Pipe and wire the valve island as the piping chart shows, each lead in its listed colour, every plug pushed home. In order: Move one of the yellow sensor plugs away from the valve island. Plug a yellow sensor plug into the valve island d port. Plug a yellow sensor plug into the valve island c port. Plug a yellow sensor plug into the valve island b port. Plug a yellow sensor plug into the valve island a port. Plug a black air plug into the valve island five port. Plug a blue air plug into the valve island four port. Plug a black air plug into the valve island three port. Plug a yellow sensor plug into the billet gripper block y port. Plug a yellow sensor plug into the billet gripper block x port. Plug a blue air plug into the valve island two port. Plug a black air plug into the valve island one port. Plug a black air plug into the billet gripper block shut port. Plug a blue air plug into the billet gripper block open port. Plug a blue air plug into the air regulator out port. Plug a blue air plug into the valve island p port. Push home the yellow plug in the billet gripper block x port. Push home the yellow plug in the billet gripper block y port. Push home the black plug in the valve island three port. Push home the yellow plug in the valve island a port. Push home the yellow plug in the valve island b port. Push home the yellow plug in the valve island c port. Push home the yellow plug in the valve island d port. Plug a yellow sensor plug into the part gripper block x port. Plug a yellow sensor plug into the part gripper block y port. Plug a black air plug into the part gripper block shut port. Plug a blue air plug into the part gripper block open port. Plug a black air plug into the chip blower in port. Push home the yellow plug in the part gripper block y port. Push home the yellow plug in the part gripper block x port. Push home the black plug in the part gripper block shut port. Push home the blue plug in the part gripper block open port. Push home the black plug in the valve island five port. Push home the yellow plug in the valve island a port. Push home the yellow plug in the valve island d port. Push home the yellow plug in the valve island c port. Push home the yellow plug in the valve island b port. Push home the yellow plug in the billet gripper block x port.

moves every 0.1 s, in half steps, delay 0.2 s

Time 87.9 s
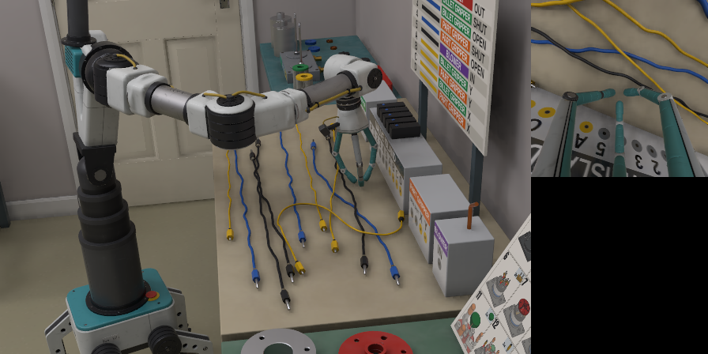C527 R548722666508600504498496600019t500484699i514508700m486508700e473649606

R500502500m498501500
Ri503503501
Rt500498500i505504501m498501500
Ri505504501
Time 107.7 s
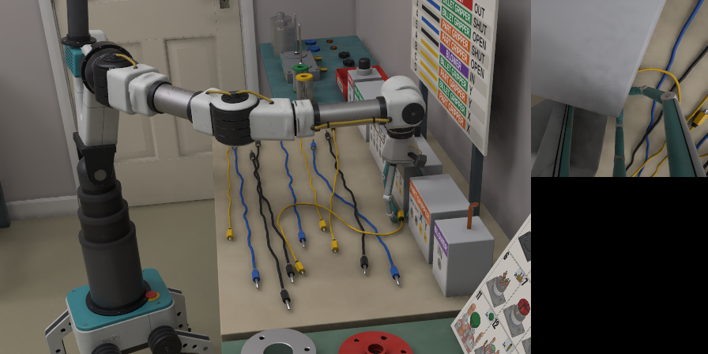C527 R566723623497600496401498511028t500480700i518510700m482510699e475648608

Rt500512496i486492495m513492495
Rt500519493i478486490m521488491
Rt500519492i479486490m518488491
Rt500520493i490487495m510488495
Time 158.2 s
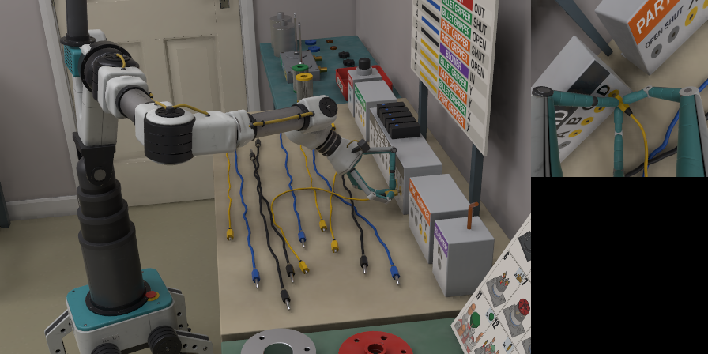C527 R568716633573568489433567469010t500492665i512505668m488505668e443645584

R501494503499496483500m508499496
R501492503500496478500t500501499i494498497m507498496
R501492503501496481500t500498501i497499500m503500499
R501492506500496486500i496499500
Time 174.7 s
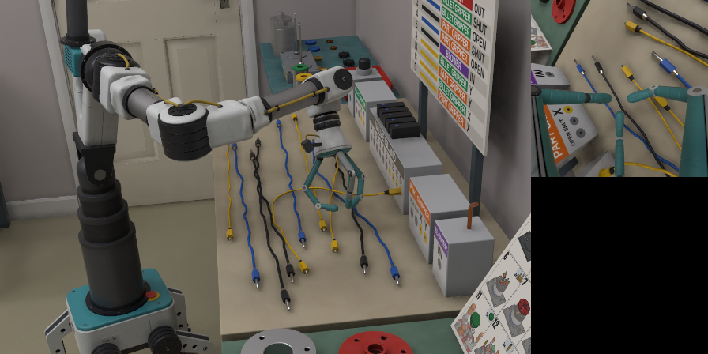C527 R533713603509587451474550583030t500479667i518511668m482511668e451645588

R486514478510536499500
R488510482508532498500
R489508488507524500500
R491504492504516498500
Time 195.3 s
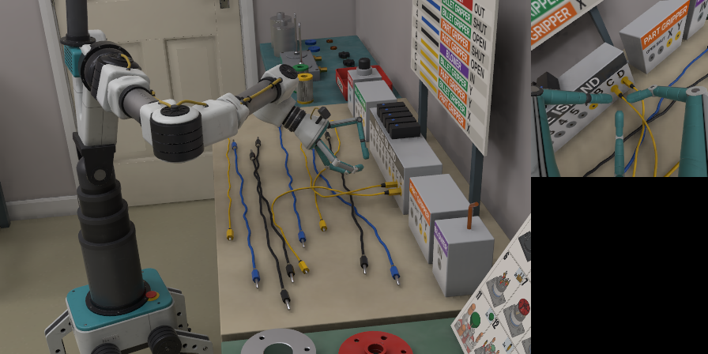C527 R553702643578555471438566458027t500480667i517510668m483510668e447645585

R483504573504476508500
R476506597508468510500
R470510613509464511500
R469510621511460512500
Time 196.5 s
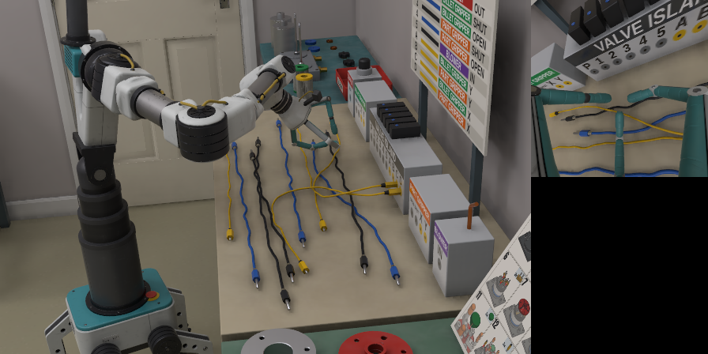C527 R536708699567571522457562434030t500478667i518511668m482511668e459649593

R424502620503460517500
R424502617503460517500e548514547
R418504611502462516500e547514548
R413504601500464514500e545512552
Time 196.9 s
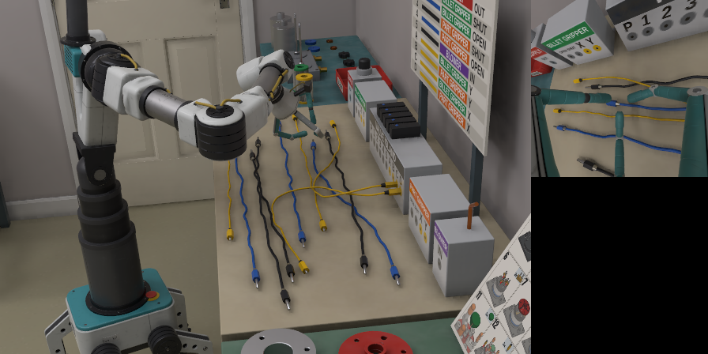C527 R522709721553576538467559426030t500478667i518511668m482511668e467652600

R406506591499468512500e540516551
R398510584499470512500e538516554
R394514579498472511500
R391516576497472512500
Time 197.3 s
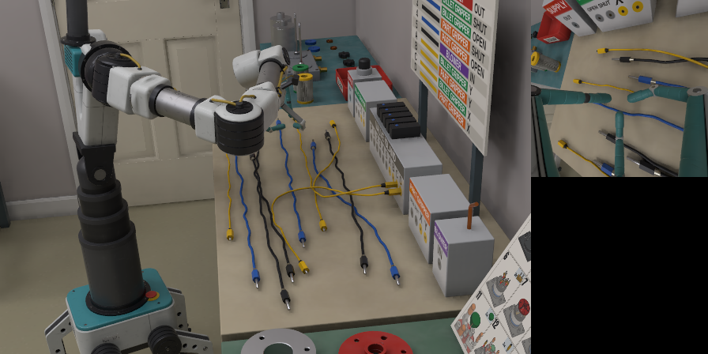C527 R506711739538580547479557421030t500478667i518511668m482511668e476655611

R391514576497472512500
R389514575498474511500
R391514574496474509500e538520581
R391516574496474509500e536520587
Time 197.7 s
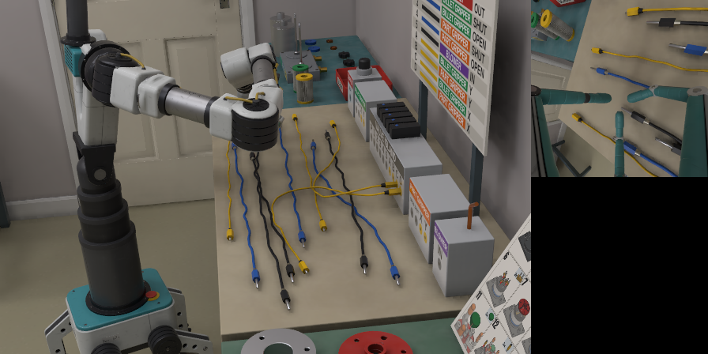C527 R486714752524583551488554417030t500478667i518511668m482511668e484658623

R394514571496474509500e531520590
R402514567496476509500e527520585
R413510558497478508500
R435508543498484506500
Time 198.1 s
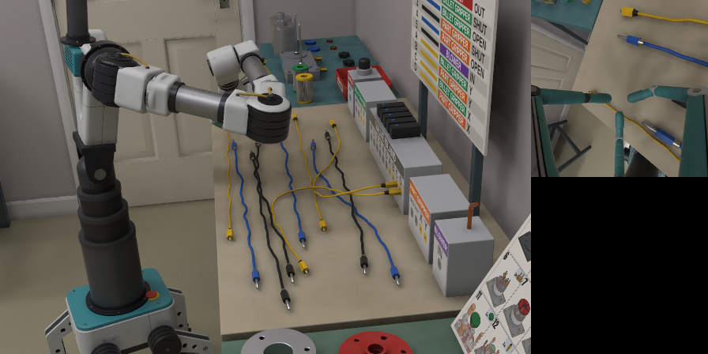C527 R467717765511585552498552415030t500478667i518511668m482511668e491662639

R454504529499488504500
R476500515
hold
R494498501
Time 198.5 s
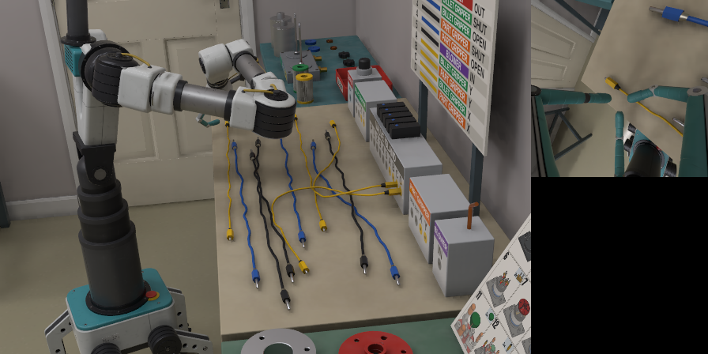C527 R455719772503586551505551414030t500478667i518511668m482511668e494665651

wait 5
R499500502
hold
hold
hold
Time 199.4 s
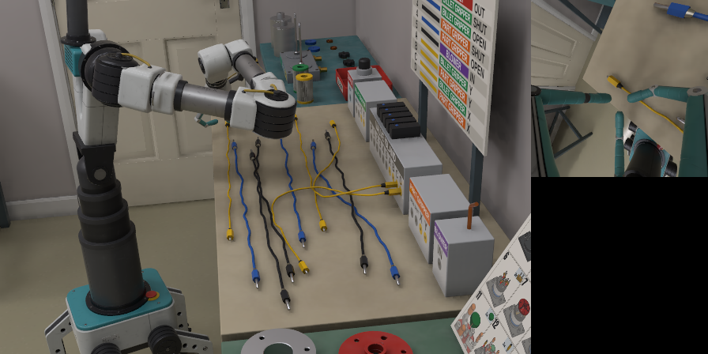C527 R455719772502586551505551414030t500478667i518511668m482511668e494665652

R509494501
R527488503
R553480507
R578472509
R601470510
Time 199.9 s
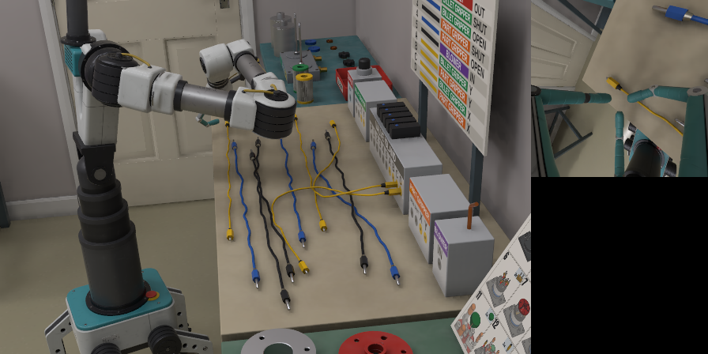C527 R456719773502586551505551414030t500478667i518511668m482511668e494665652

R618472511
R625482511
R625496511500498500500
R619512510
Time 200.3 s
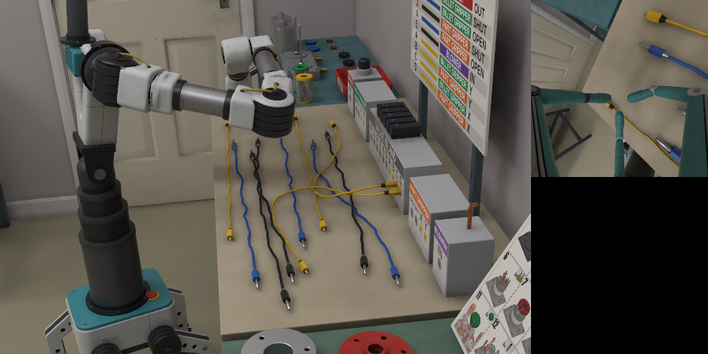C527 R473714774502586551505551414030t500478667i518511668m482511668e493663648

R613522511e499510502
R598524508
R581522508
R556516506
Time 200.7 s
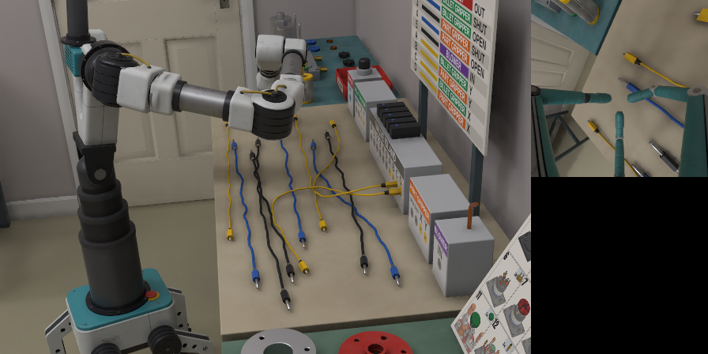C527 R494715776501586551506551414030t500478667i518511668m482511668e493664648

R534508503
R515502503
hold
hold
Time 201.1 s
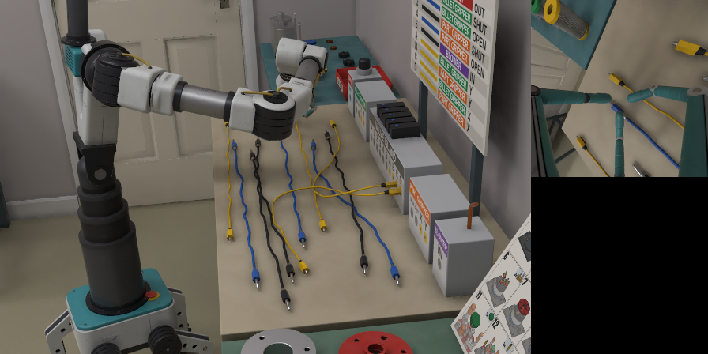C527 R506719777501586551506551414030t500478667i518511668m482511668e493665649

R497498501
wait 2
R499500512496500499500
R502504526488500499500
R507508548477500499500
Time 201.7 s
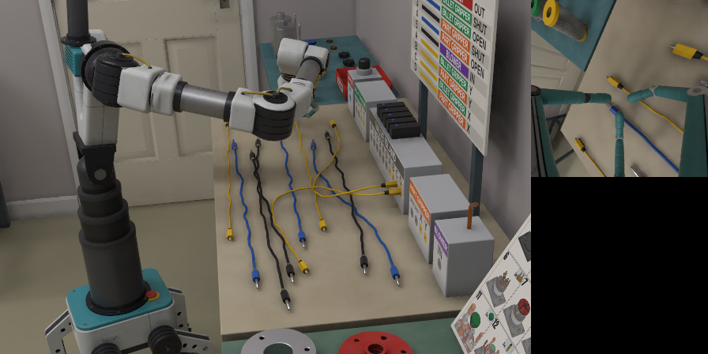C527 R507719777502586551506551414030t500478667i518511668m482511668e493665649

R509512562468500498500
R510516567466500497500
R509518562469500496500t500503500i498499500m502499500
R505522542478500497500t500503498i497498498m503498498
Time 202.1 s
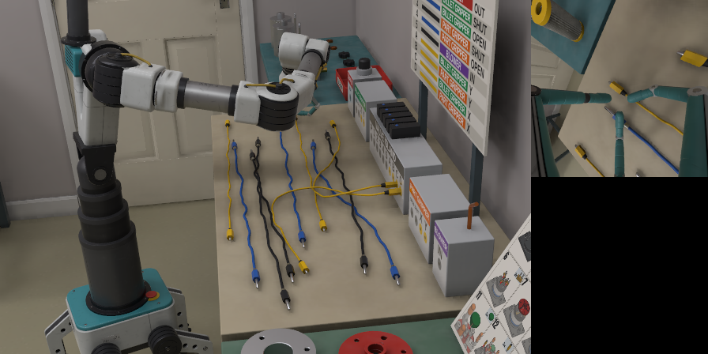C527 R508721783501591542506541409030t500478667i518511668m482511668e496662662

R503526524487500498500t500502500i498499500m502499500
R507524507
R513518502501500498500
R516510498508502498500
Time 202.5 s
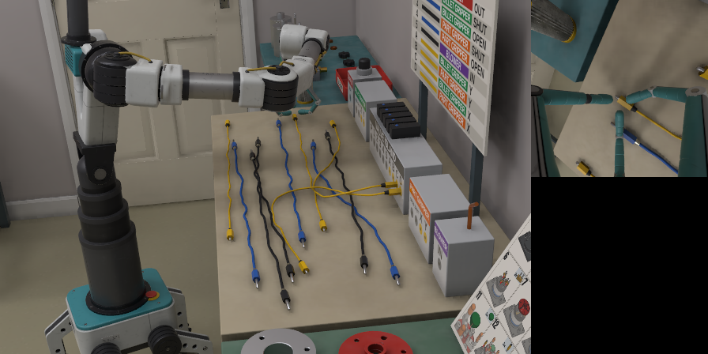C527 R510726790502596527507527404024t500481666i516509667m484509667e496659679

R513504494517504499500
R505502489529506500500
R500500486535508502500
R497502486533506501500
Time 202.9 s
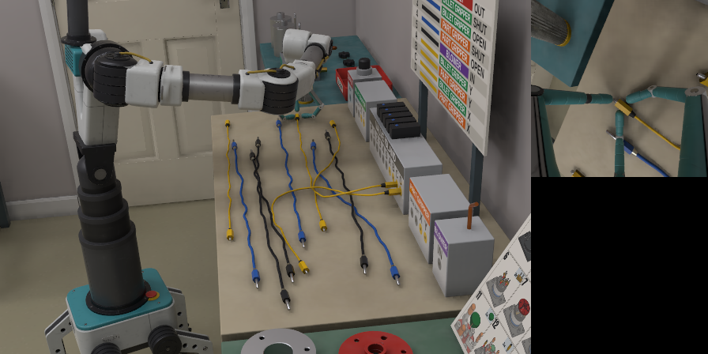C527 R513728790503595531506530405025t500481667i516510668m484510668e496661677

R497504491526506501500
R496506495517502499500
R497506498
R498506499m499502501
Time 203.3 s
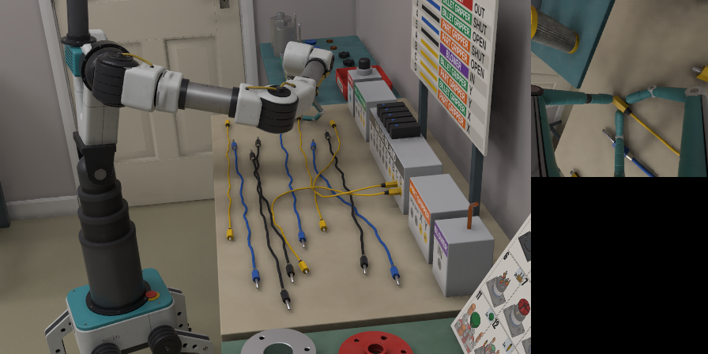C527 R513728789504588548502548412024t500481667i516509667m484509667e495668664

hold
hold
R497502501500502500500i501503501
R497500498500504500500m499504502
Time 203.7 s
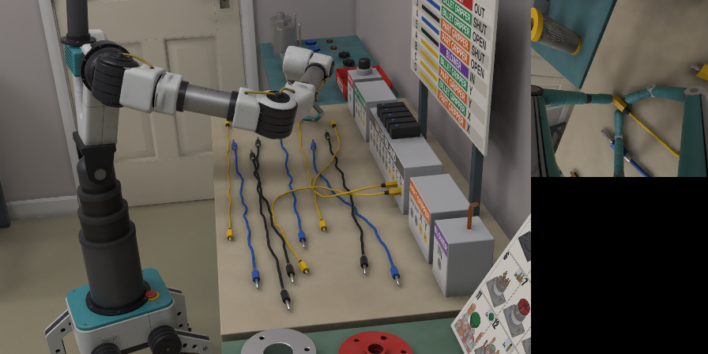C527 R513728789504586551502551414023t500481667i516508667m484508667e494669661

R498502496500506500500
R496506495
Rm498504502
Ri501502502
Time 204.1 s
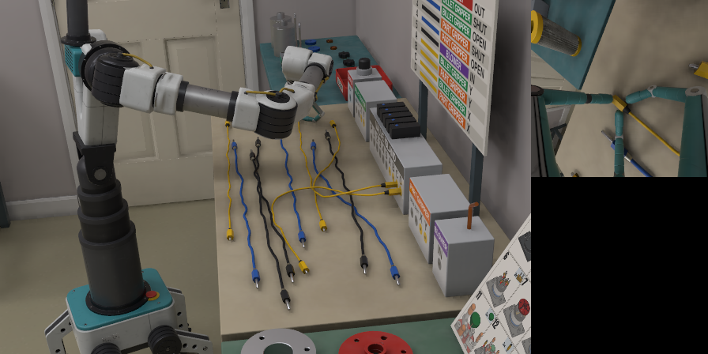C527 R513728789506586551500552414024t500481667i516509667m484508667e494669661

hold
Rt500505500i496499501m503499501
hold
Rt500501500i499500500m501501500
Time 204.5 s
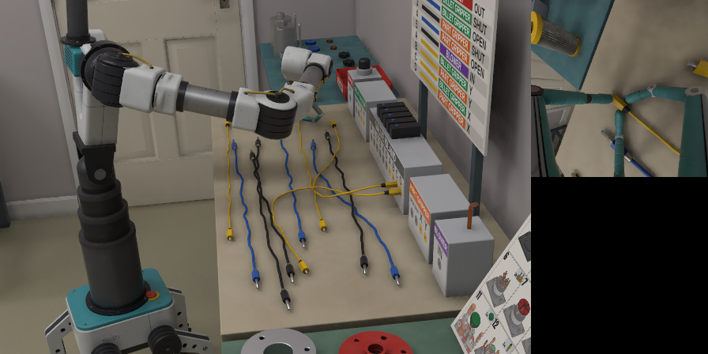C527 R513728789506586551499552414024t500481667i517509667m484508667e494669661

Rt500503498i495498498m505498498
hold
Rt500504498
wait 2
R498502499
R498500499t500501500
R498494499t500501501m504500499
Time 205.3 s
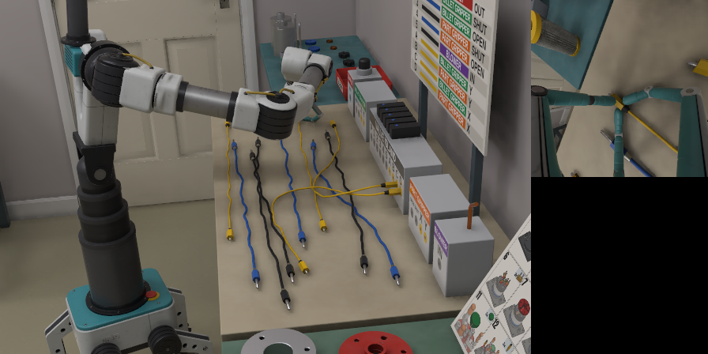C527 R513728788506586552499552414014t500487665i512506666m488505666e494669660

R499488502
R499482502
R496478502t500501499i496499498m504499498
R496472502t500502499i495498498m505498498
R497466501t500502498i494498497m506498497
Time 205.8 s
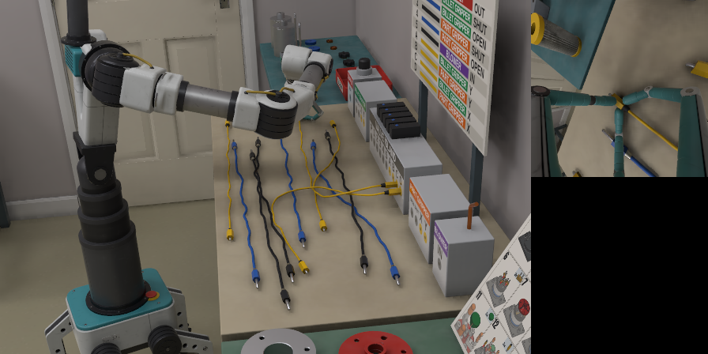C527 R513727788506586551499551414013t500488666i512506667m488506666e494669660

R499464502t500502499m507497497
R497470501t500502498i493498496m508497496
R497480501t500502499i492497496
Rt500502499i491497495m509497495
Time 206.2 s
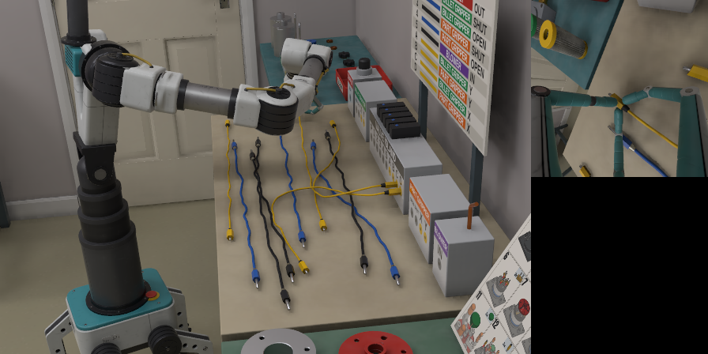C527 R513721788506586551499551414012t500490664i512505666m488505666e495666660

Ri490497495m510497495
Rt500502499i489497494
Rt500501500i490497495
Ri490498495m510498495
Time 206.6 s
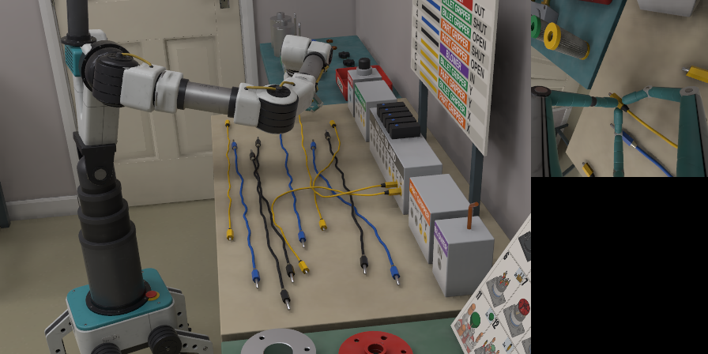C527 R513720788506586551499551414010t500491663i512505666m488505666e495665661

Rt500500501
Ri491499495
R498496496500502500500t500499501m509499495
R498494484500506500500i492499496m509499496
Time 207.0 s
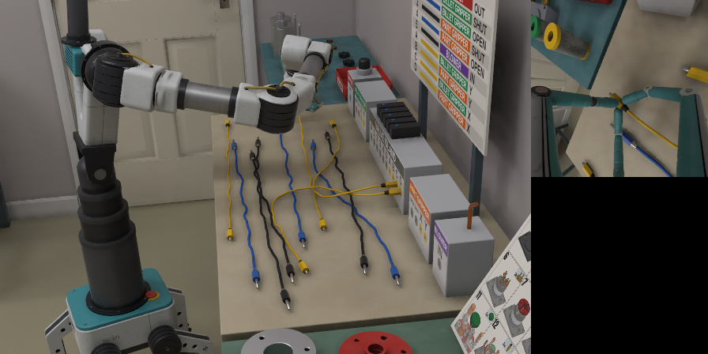C527 R513720788506586551499551414010t500491664i512505666m488505666e495665661

R503490463503514499500t500499501i492500496m508500496
R507486442504522498500t500499501
R513482420506530499500
R516478400506536499500i491499496m509499496e477480393
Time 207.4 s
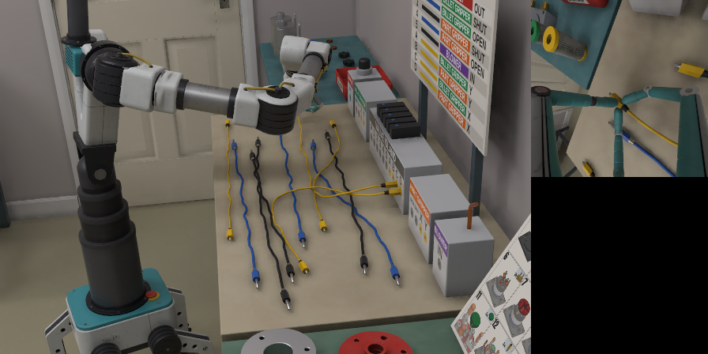C527 R514719785508585552495552415011t500490664i512505666m488505666e495665658

R517476389506540499500
R516476383507540497500m509499495
R515476385507542497500i491499495
R517478384506542499500
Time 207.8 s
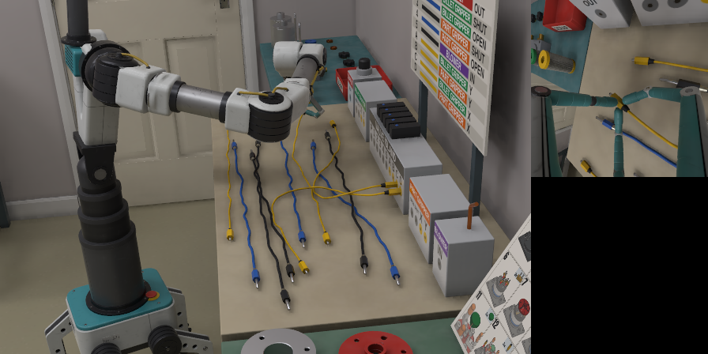C527 R519715767521583552478555420011t500490665i512505666m488505666e491662641

R519480385506542499500
R520484384503542499500
R520488384503542499500m510499495
R520490381500542500500
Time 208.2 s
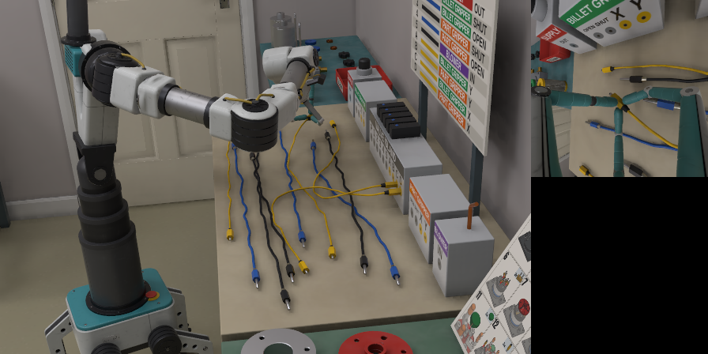C527 R524712746535581548459559430011t500490665i512505666m488505666e484659622

R520492381500544500500i490499495e442472425
R520492381498544499500
R520492381498544499500
R520490381499542502500
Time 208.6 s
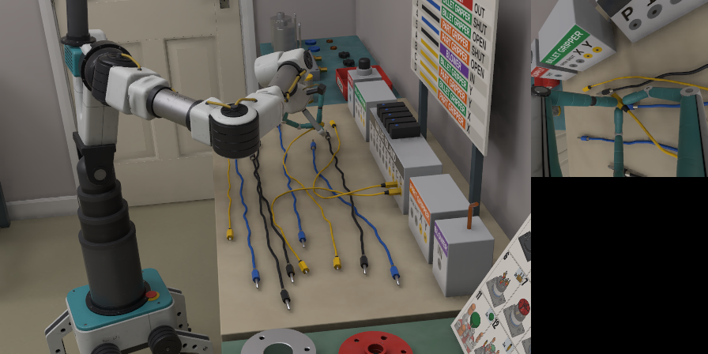C527 R529710725546580538443560444011t500490665i512505666m488505666e474655608

R521490379497542501500
R521490382496542499500
R525494384491538496500
R530496390486534493500
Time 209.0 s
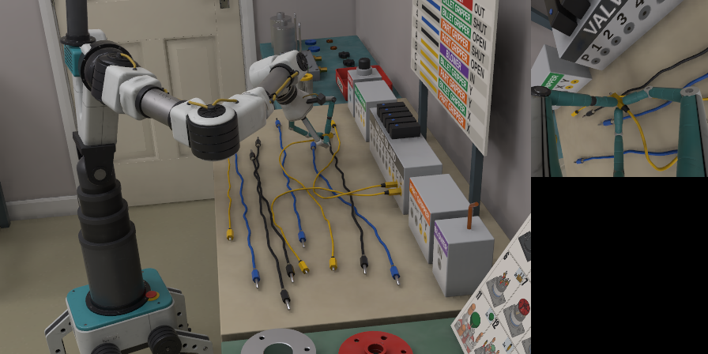C527 R534709702554580525430559460011t500490665i512506666m488505666e464651597

R532500394478530490500
R535502401472526488500i491499495m510500495
R536506404467522488500
R539508406463520487500
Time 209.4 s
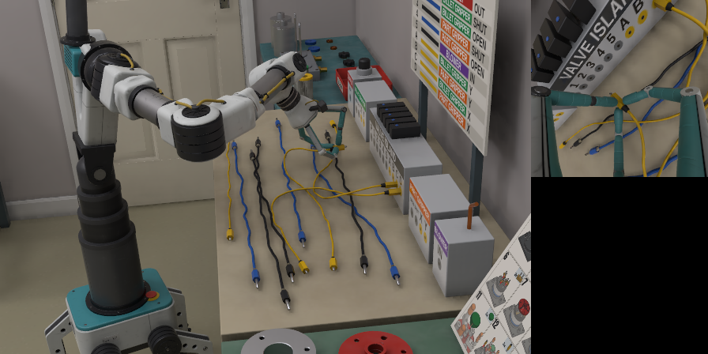C527 R540709681561579506426560470011t500490665i512506666m488505666e457648592

R538512407463520487500i490498495m510499495
R538514410462520489500i489498495
R540518419465518491500m511499495
R543520432471514493500
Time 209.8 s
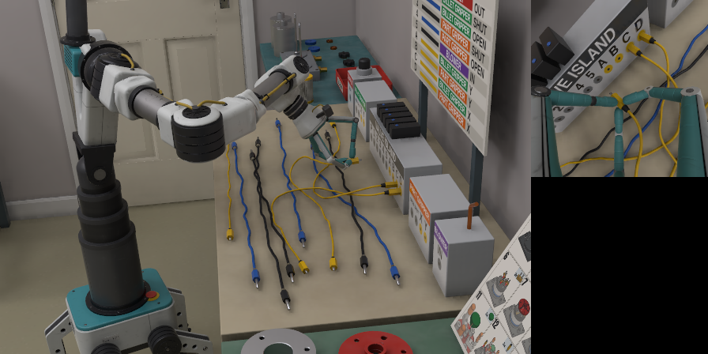C527 R548711662566573483426558466012t500490665i512506666m488505666e457649592

R544520452480510494500i490498495e519506515
R544520474488508497500
R537514488492504497500
R527512496
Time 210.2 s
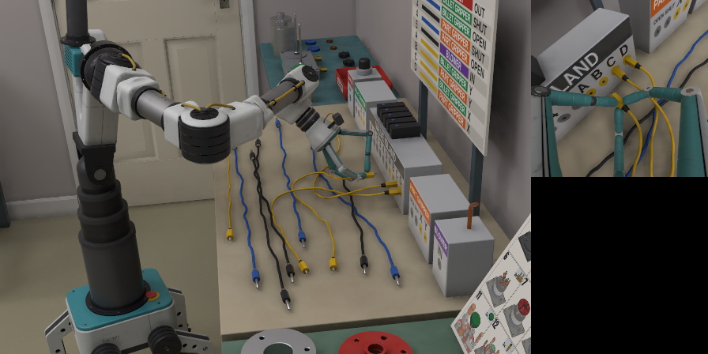C527 R556714649566567466425555463012t500490665i512506666m488505666e459651594

R514506500
hold
hold
hold
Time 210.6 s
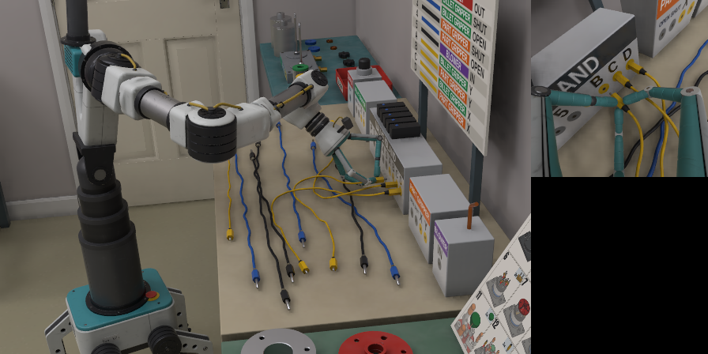C527 R561717648566565464425555463012t500490665i512506666m488505666e463652596

R497496501
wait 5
Rm511500494
hold
hold
R501494503
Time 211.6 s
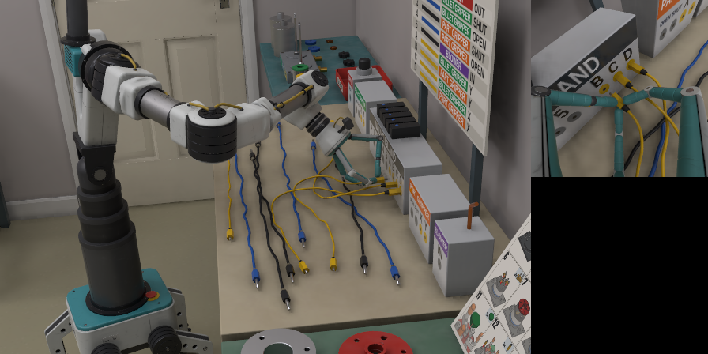C527 R561717648566565464425555463012t500490665i512506666m488505666e463652596

R507494504497496501500
R511494505494494501500
R514496504494494501500t500502499i486496493m513498493
R512496503t500507496i482494489m518496489
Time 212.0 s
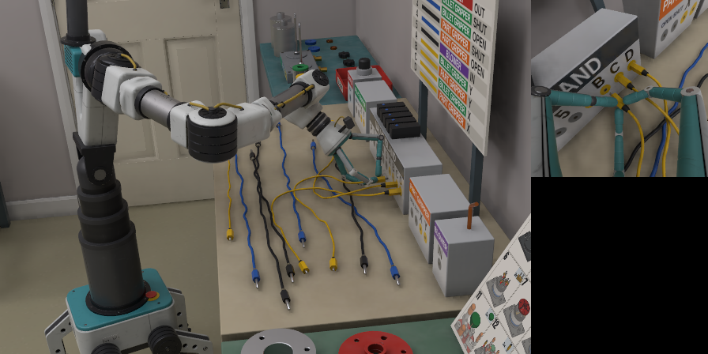C527 R562716648567565464426555462012t500490665i512506666m488506666e463652596

R512496503i481493489m519495489
R511494502500498500500
R508494503t500502500i482495490m518496489
Rt500500501i483495490
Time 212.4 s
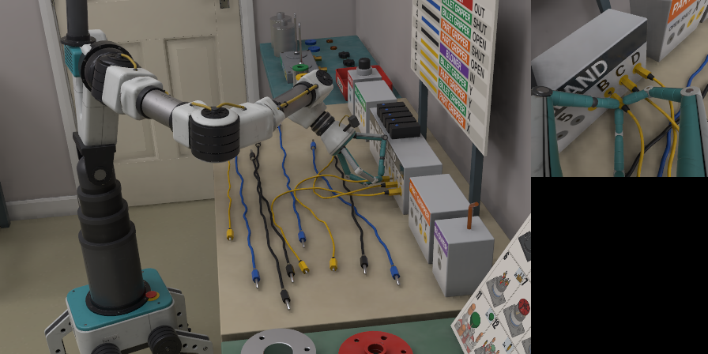C527 R564716649567565464426554459009t500493662i512506666m488505666e464652597

R503496502m518497489
R503496502t500499502m518497490
Ri483496491
hold
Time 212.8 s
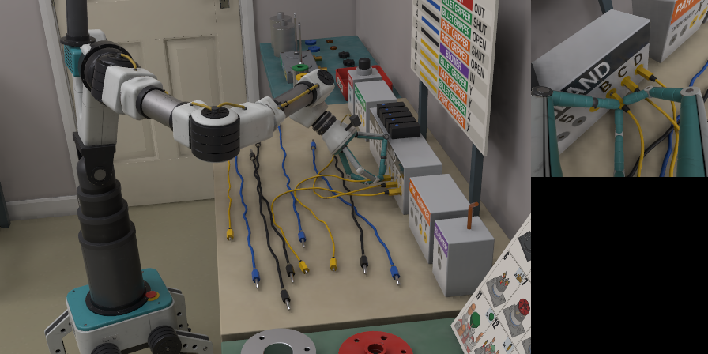C527 R565716649567565465426553459009t500494662i512506666m488506666e464652598

Rt500499502
Rm517497490
Rt500499502i484496491
hold
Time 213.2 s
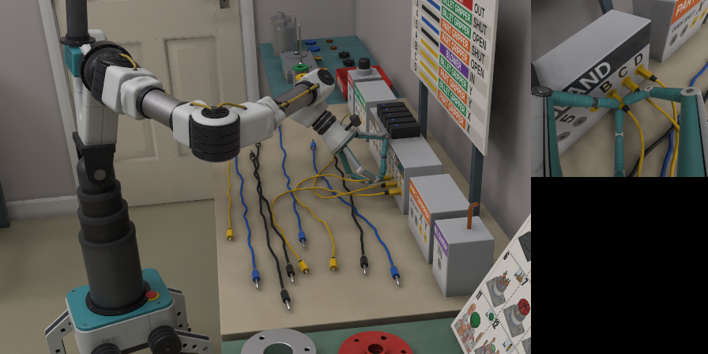C527 R565716649567565465426553458010t500493663i512506666m488506666e464652598

Rt500499501
R503498499501498496500t500499501m517498490
R503498499499496490500t500501500i480494488m520496488
R503496499501492484500t500507496i474490483m525492483
R503496502502490479500i473490481m525492482
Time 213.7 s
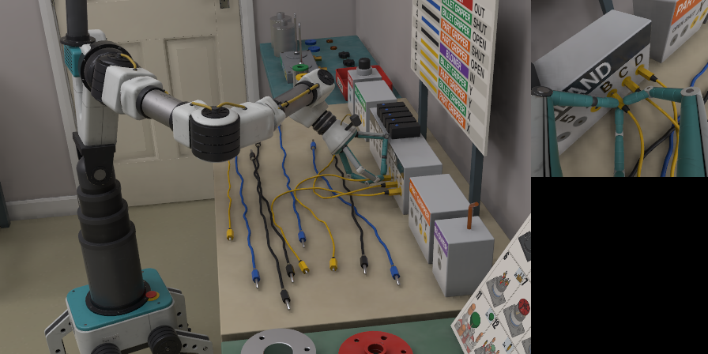C527 R565716649568565465427554458010t500492664i512506666m489506666e464652598

R505494503502488479500t500507496m526491482
R505494503501490481500t500505498i475491483m526492482
R509496504501492488500t500504499m525492483
R512496503500496493500i475492484
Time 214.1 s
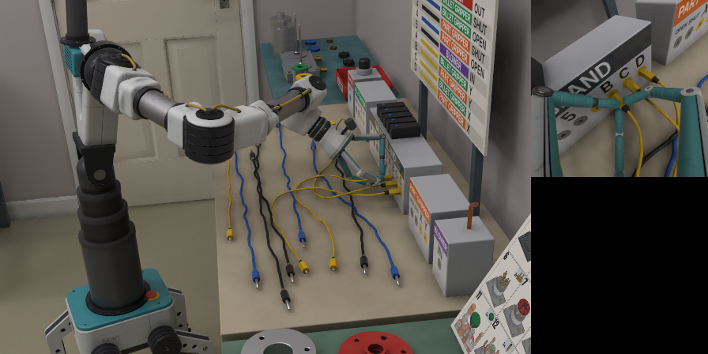C527 R566715650576558469435561455009t500494662i512506665m489506665e461652595

R515494503t500503499
R517494504t500502500
R515494503
R512494503
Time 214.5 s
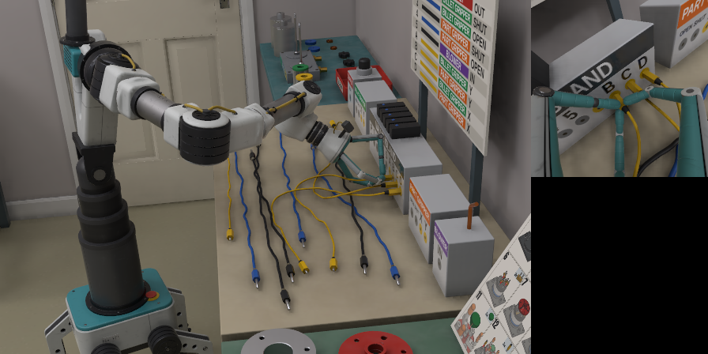C527 R567715650580554472440565453009t500495662i512507665m489507665e460652594

hold
hold
Rt500501501
Rm526492482
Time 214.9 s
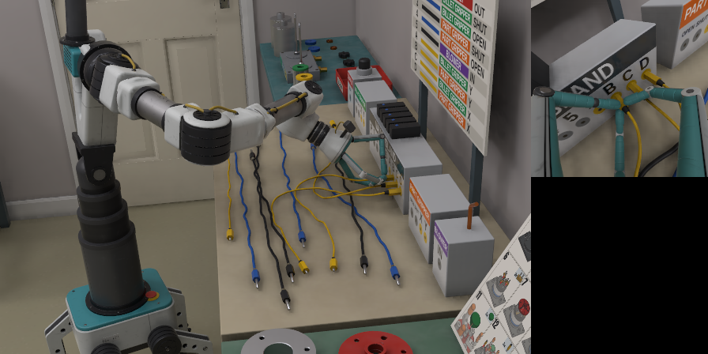C527 R568715650580553472440565453009t500495662i512507665m489507665e460652594

hold
Rt500500501
Ri474491484
hold
R506494502t500500502
R503494502
R499496502
R497496501i474492483
R494496501
hold
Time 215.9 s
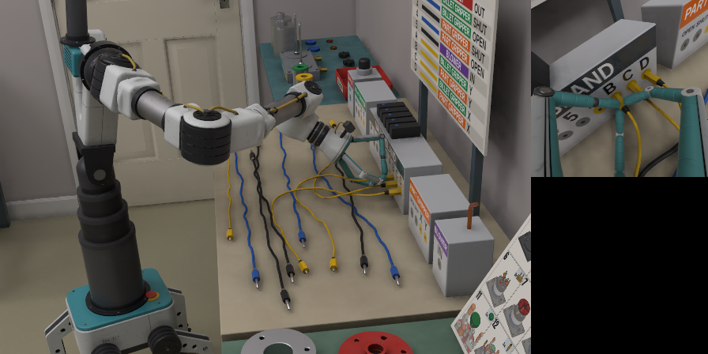C527 R568715650580553472440565453009t500494663i512507665m489507665e460652594

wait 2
Rt500501501
R494496501m526493481
Rt500500501
hold
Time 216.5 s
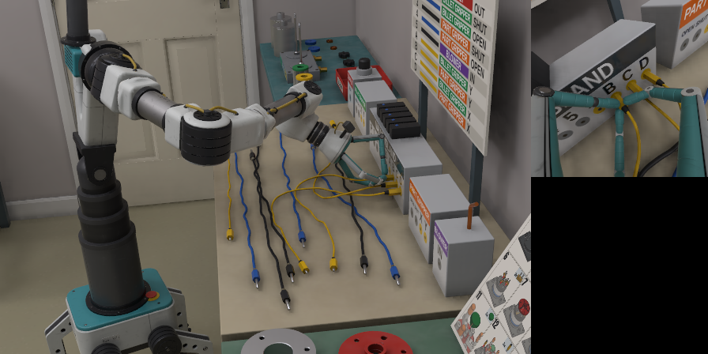C527 R568715650580553472440565453009t500494664i512506665m489506665e460652594

R494496501
Ri473493482
Rm527494481
Ri473494482
Rt500500501i474494483m526494482
Rt500498502i475496485m524495484
Ri483494490m517494489
R492494502t500500501i493499497m507499497
R489492502t500501498i500500501m500501500
R477484506t500500498i501501500m499502500
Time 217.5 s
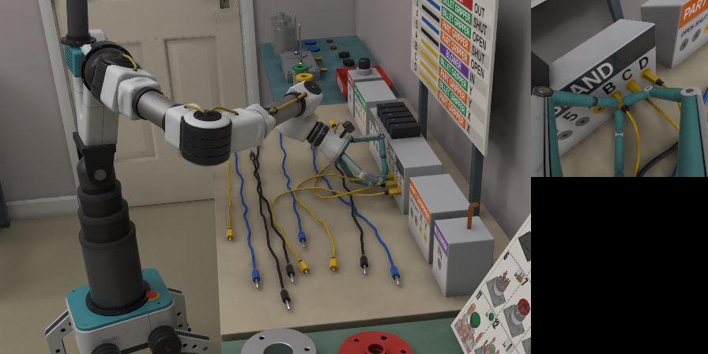C527 R568715650580553472440565453010t500492665i512506665m489506665e460652594

R459474507t500501499i500501500m501501500
R438454509t500499500i500501499m501500499
R428442510t500492502i504503501m496502501
R432440508t500489502i505504501m495503501
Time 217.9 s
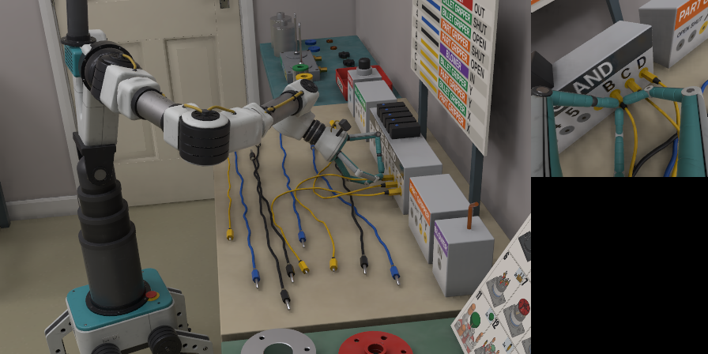C527 R564713651580553472440565453011t500492664i513506666m488507666e458651593

R446450505t500491502i504503501
R467470502t500495502m498502501
R484484502i500500501
hold
